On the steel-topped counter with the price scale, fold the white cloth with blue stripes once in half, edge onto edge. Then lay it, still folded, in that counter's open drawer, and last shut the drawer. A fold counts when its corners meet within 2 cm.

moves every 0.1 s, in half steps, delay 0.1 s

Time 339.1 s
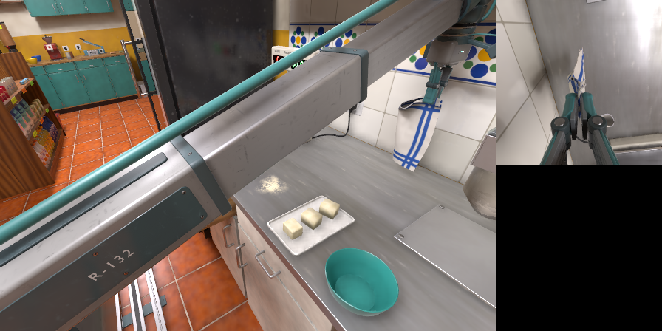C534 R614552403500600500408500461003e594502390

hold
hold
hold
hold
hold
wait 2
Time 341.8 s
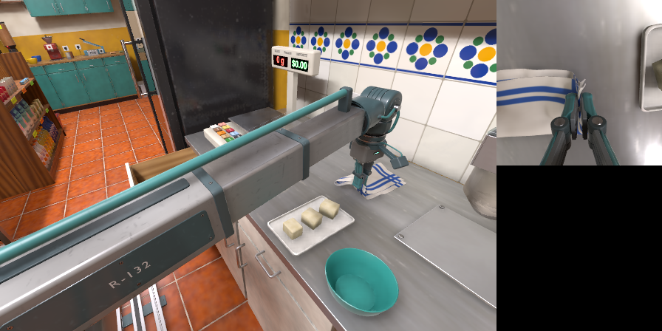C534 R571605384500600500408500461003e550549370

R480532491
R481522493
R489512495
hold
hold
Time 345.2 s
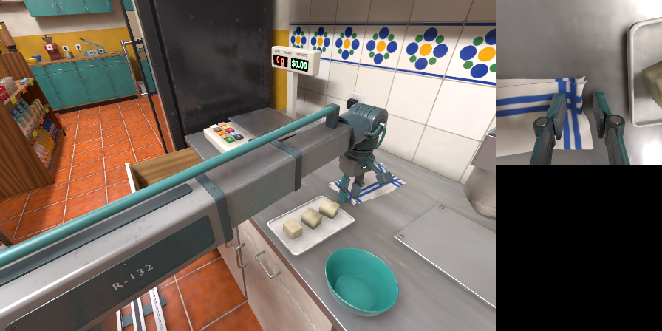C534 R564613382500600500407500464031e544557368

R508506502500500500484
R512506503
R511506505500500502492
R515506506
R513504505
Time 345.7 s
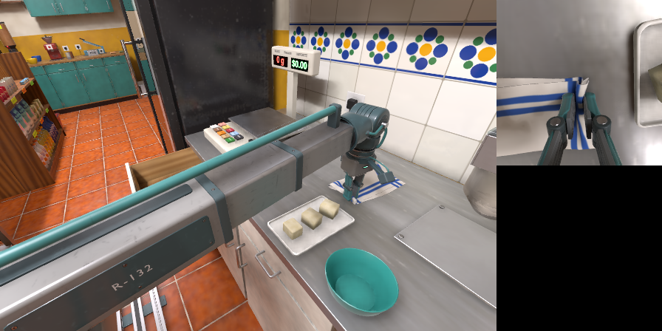C534 R566613383500600500407500464007e545557368

R511504505500500500495
hold
R504504501
hold
R502502500
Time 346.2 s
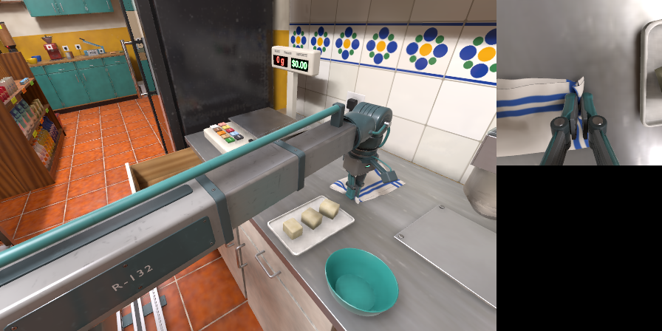C534 R568613384500600500407500464004e547557369

R504492501
R507478504
R515450506
R519422507
R521398507500496500500
R518388509500490500500
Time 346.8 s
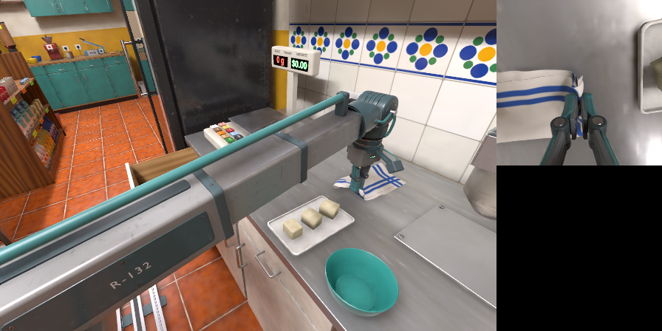C534 R570604384500600500407500464004e549551370

R513378505500480500500
R505372503498468500500
R498366500498460500500
R492364498500454500500
R491364496500452502500
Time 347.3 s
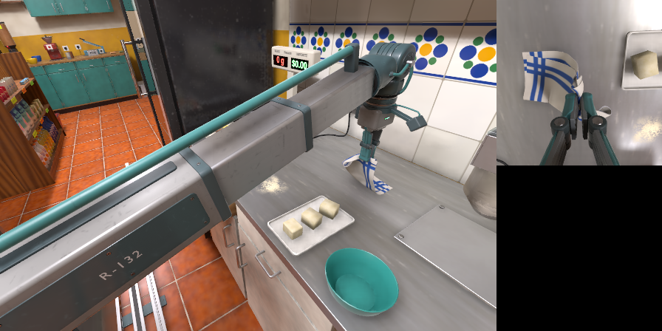C534 R572579385501600500415500448003e551530371

R491364496500450502500
R491368496500452502500
R490376498500454500500
R492400498500464500500
R494428499500474500500
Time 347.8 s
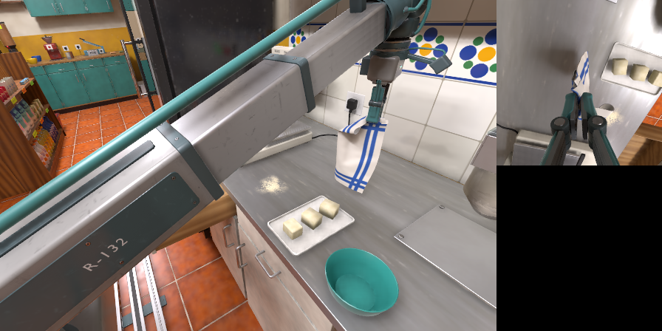C534 R570552384500600500437500422003e551505371

R496460499
R498482500500492500500
hold
hold
hold
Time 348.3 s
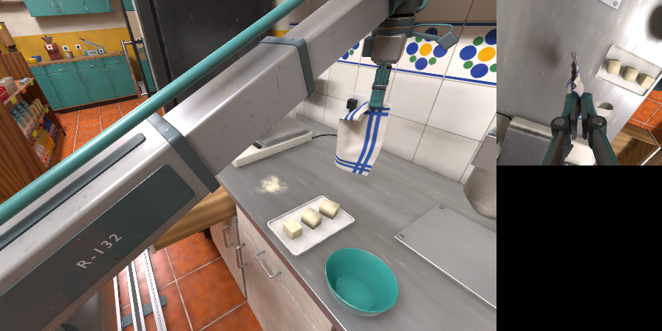C534 R569544384500600500444500417003e550497371

hold
hold
hold
hold
hold
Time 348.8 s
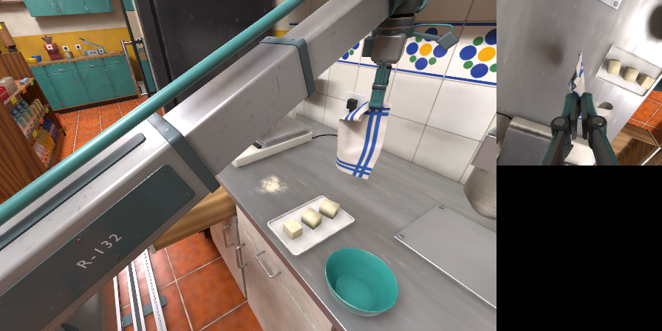C534 R569544384500600500444501417003e550497371

hold
R483500502500498500500
R460500505500494500500
R422502508502488499500
R390502510503484497500
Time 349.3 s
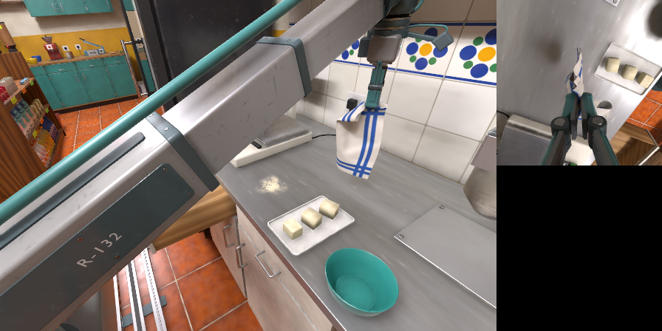C534 R566545385500600500446501416003e548497371

R367502513505480497500
R357502514505478497500
R352504515505478497500
R352506515505478497500
R352504515505478497500
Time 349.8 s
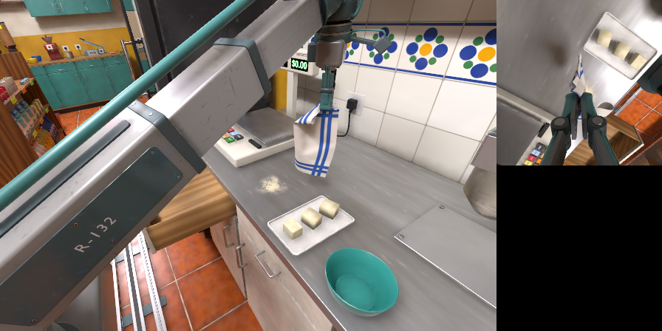C534 R539545387503600504458505409003e523499370

R352504515507476498500
R352504515507476498500
R350504515507476498500
R350504515505478497500
R352504515505478497500
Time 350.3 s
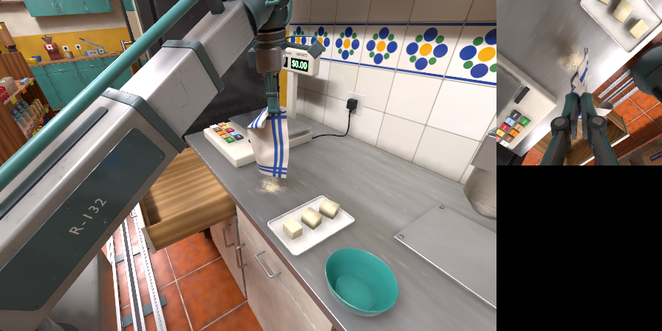C534 R508546391505600508474509404003e494501369

R352504515505478497500
R352504515505478497500
R355508522505478497500
R359512529502478499500
R369520548500476500500
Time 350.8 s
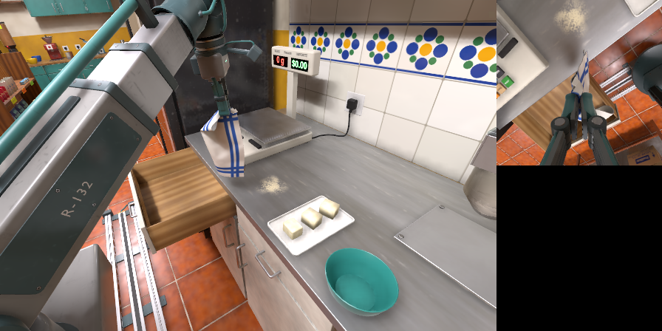C534 R478547394507599512489513401003e467503368

R379528567496476501500
R385534583493476502500
R389538592491478504500
R390540595490478506500
R392540595490478506500
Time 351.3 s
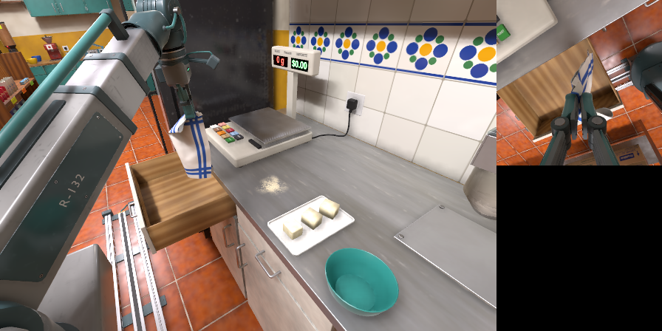C534 R453553408504599509506509401003e446507379

R392540595491478504500
R392540595491476504500
R392542595491476504500
R396546596491476504500
R404554598493478502500
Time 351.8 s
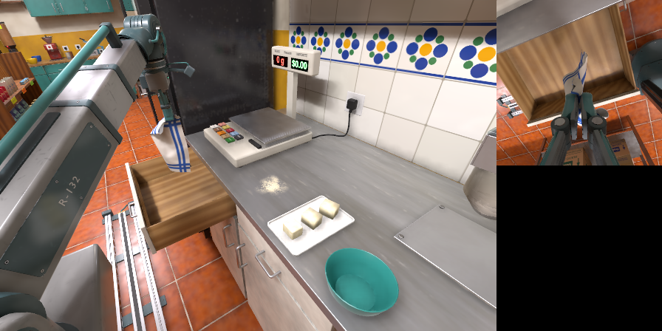C534 R431562428501600502521502402003e430513401

R412562600496478501500
R420570602500478502500
R425574605500478502500
R429578604501476502500
R432582601502478500500
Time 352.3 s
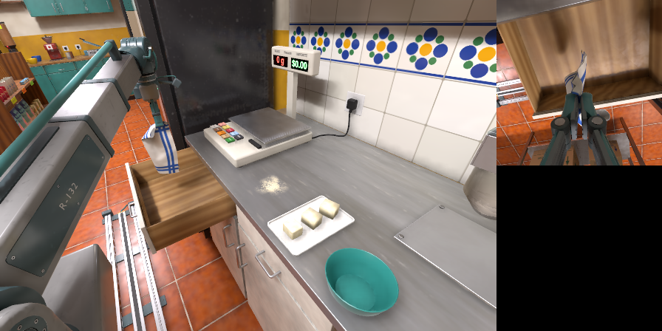C534 R414575448500600499536499407003e415523422

R442592585502478500500
R458602562502482500500
R482612524500486500500
R505616487500490500500
R525612455
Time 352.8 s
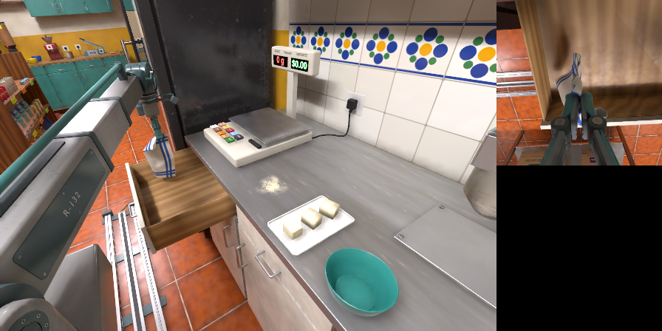C534 R404595462500600500548500412003e406539437

R539606433
R543598424
R545594418
R547592417
R549588415
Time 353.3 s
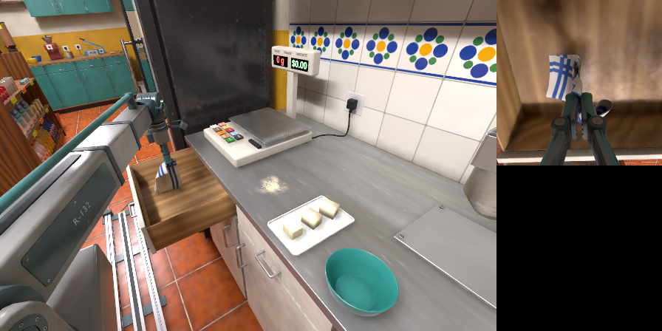C534 R412616448500600500550500413003e412558425

R550578413
R551570409
R551560408
R551556408
R544556420
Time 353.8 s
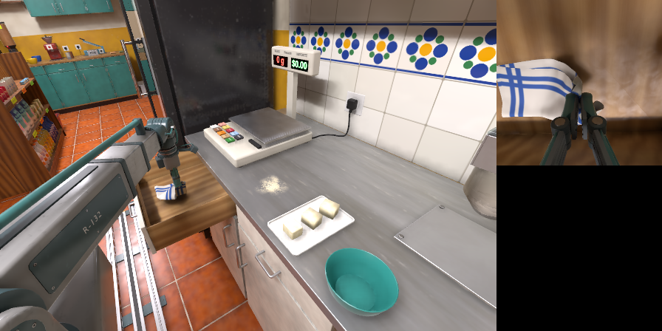C534 R423632430500600500550500413003e421572407

R536558437
R525562457
R517562471
R512556478
R511546480
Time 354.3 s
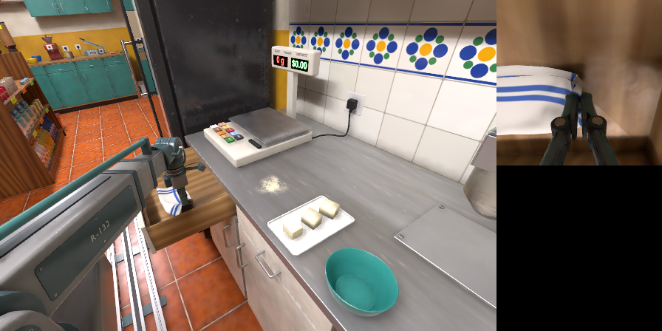C534 R429644419500600500550500413003e427582395

R511534482
R510522484
R506512491
hold
R500502498
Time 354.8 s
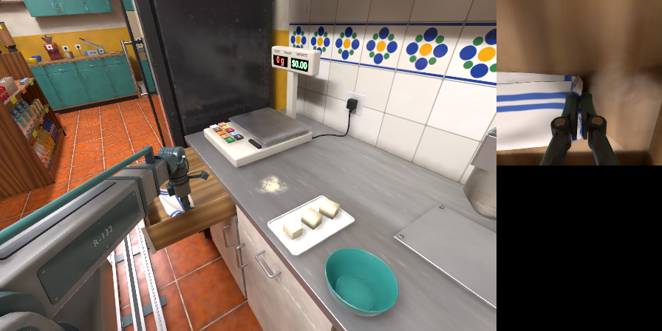C534 R431650416500600500550500413003e428588392

hold
hold
hold
R500500500500500500519
hold
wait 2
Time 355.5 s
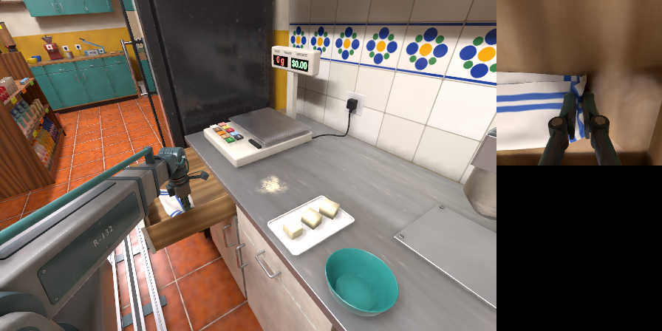C534 R431650416500600500550500413012e428588392

hold
hold
R500492500
R500478500
R496454501
R490428500
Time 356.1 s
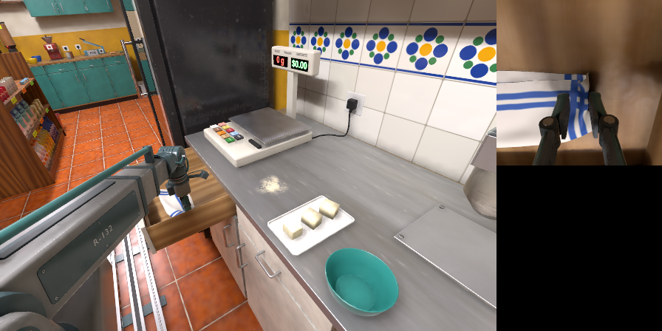C534 R431648416500600500550500413022e428587392

R474408496502500499500
R454396493503500495500
R433394490504500493500
R416394488504500491500
R404404487507500489500
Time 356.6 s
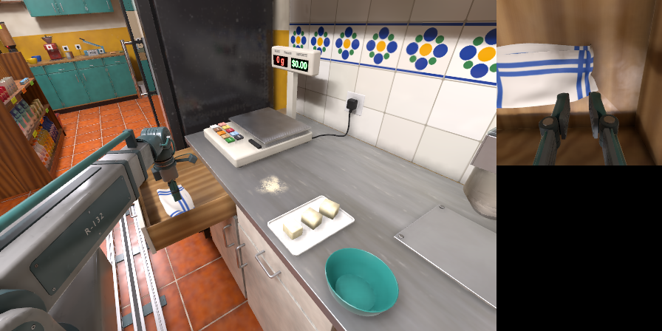C534 R423629415503600502550500413022e422572390

R394418487508500485500
R384440488511500482500
R373464490514500477500
R366482492515500473500
R362492493517500471500
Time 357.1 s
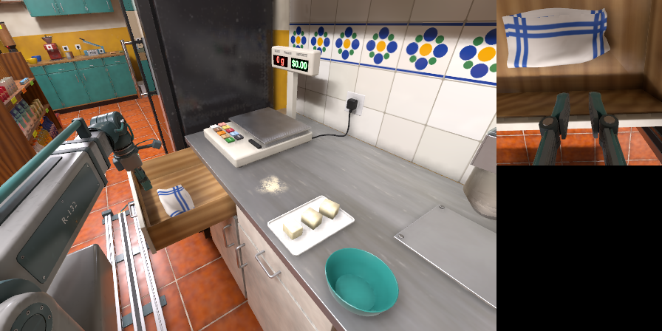C534 R400615413515598509550500413022e399560384

R362502491517500473500
R365512488517500473500
R382518486513500479500
R409522486510500484500
R441518488507500489500
